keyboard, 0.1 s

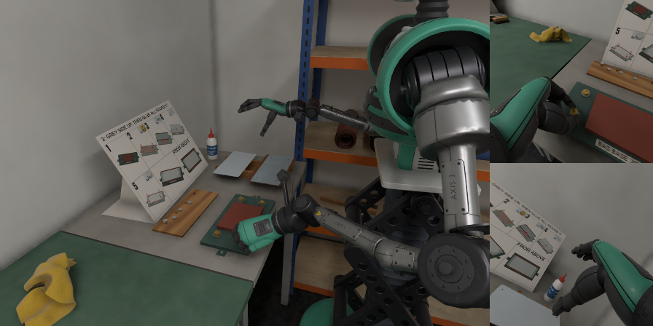R 23 372 1147, -68 70 21, -67 -71 20, 96, tips 15 -12 123, 21 106 124, 4 106 125, -13 107 122, -28 104 102. L -11 542 704, -28 74 61, 92 1 40, 3, tips 16 -34 124, 16 -61 126, 6 -44 66, -10 -42 59, -21 -41 53. Base. Camera 579, 0 43 90, 100 1 0

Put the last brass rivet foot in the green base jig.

L> f4 w1 x3
